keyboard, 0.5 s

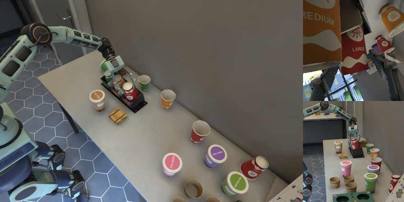R -90 754 709, 54 55 -64, 84 -25 49, 76. Base. Camera 915, 5 78 63, 100 -6 0

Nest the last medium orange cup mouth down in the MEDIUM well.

> a11 r32 w3 i1
